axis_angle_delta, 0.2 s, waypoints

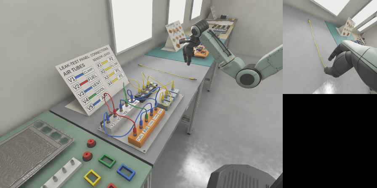R 650 -195 1018, -9 -7 -99, 59 -81 0, 16, tips 19 31 149, 21 81 150, 8 52 89, -13 48 80. Base. Camera 373 808 1410, 45 -70 -55, -85 -53 -2

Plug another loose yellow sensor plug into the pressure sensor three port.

position: -2.8 -2.4 -3.5; rotation: -0.42 0.57 -0.71 8.9; gripper: 1.6; thumb: 0.0 0.0 0.0; index: 0.0 0.0 0.0; middle: 0.0 0.0 0.0; ring: 0.0 0.0 0.0
base: 0.0 0.0 0.0
